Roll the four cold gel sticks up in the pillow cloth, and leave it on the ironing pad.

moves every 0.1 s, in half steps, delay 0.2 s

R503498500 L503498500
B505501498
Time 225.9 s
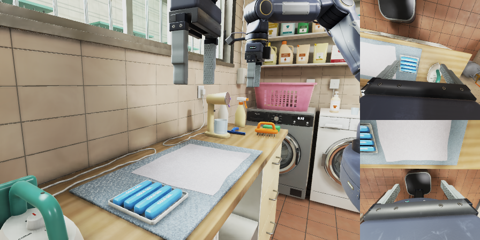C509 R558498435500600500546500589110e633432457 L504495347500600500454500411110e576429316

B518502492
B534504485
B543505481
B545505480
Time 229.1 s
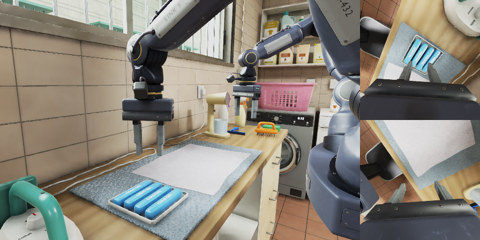C509 R566531478500600500443500582077e635435476 L479538377500600500401500515040e534440335

R529536533500462500496 L498548513501538501492
R529536533500462500500 L498548513500538500500
R526534530501464501500 L498544513500536500500
R518522519501478501500 L498526507500522500500
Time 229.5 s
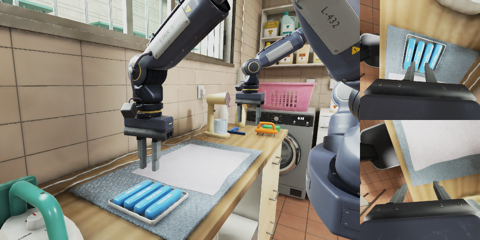C509 R572539485500600499422501563070e638438481 L479549380500600500409500542024e528445337

L501508501501508501500
hold
hold
hold
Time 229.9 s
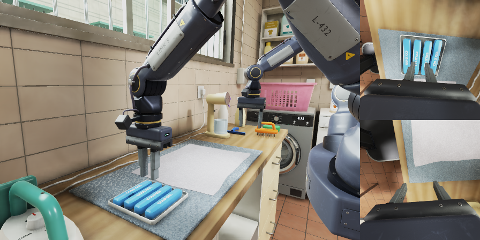C509 R575543489500600500414500552070e640439483 L478554381500600500416500555024e525449338

hold
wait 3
L500520503
L498542507
R501498499 L498546507
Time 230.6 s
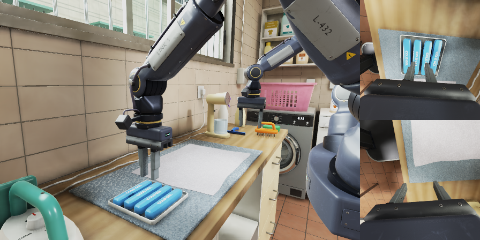C509 R575543489500600500415500552070e639439483 L478554381500600500416500554024e525449338

L500538506500502500500
L501528501
L503522500500500500520
L501512499
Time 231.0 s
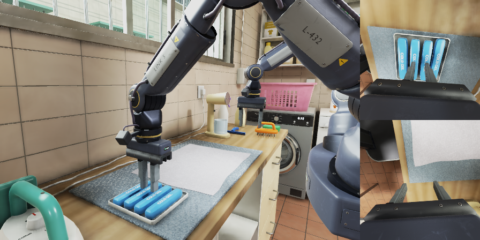C509 R575542489500600500415500552070e640439483 L478563383500600500416500555024e521453340

hold
hold
hold
hold
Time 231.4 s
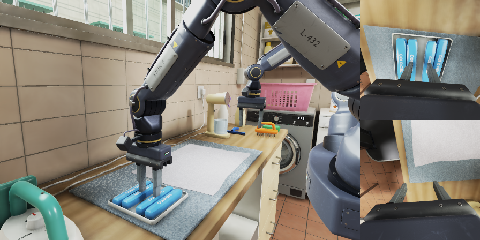C509 R575542489500600500415500552070e640439483 L478565383500600500416500555043e520455341

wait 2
L506490497500502500500
L510480493500502500517
L524482485
L538492476500500500526
L539502474
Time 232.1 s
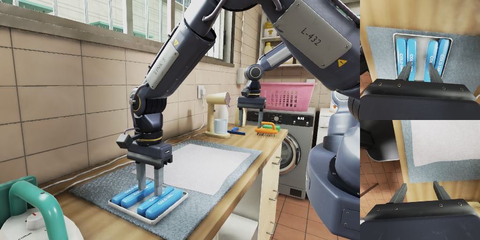C509 R575543489500600500415500552070e639439483 L479563382500600500417500555044e521453340

L530508480
L519516488
L509520495500500500474
L501514499
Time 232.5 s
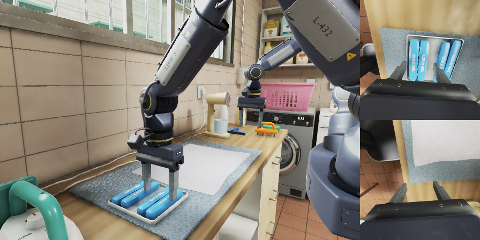C509 R575542489500600500415500552070e640439483 L486564378500600500417500555070e524450337

L500506500
hold
hold
L501498499
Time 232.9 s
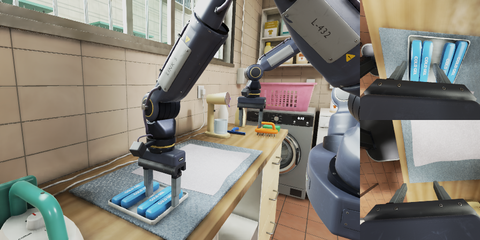C509 R575542489500600500415500552070e639439483 L486567377500600500417500555065e523451338

hold
hold
L501498499500500500504
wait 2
L501468499
L504438504
R503498500 L515428527
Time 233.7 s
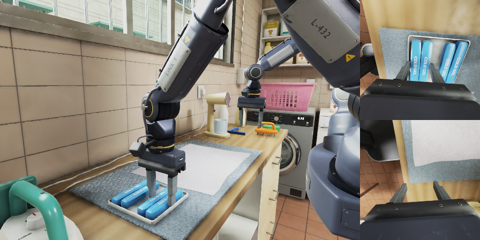C509 R575542489500600500415500552070e640439483 L486567377500600500417500555050e523451338

L530444555
L537470577
L545490592
L547500596500498500500
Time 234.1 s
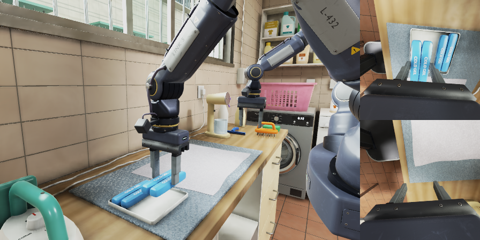C509 R575542489500600500415500552070e640439483 L489554383500600500417500555050e528445338

L548500598
L550500596
L550498596
L548500598501498499500
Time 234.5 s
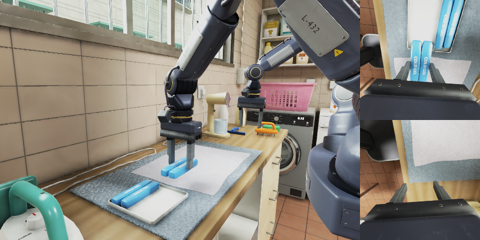C509 R575542489500600500415500552070e640439483 L499554403500600499416500554050e529445350

L547500596
L548500598
L548498595501498501500
L548500595
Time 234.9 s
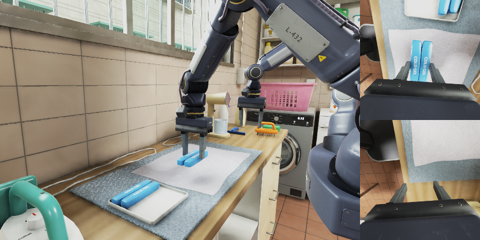C509 R575542489500600500415500552070e640439483 L510554424501600500416501554050e530448365

L547500593
L547500596
L547502593500498500500
L544508588
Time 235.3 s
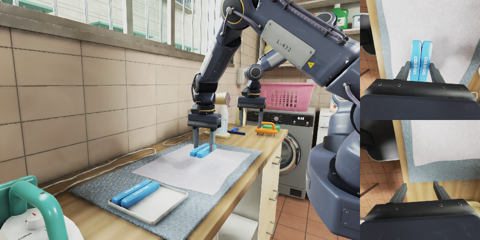C509 R575542489500600500415500552070e640439483 L520554445500600500415500553050e534452380

L540520578
L524538546
L509552519
L501548501
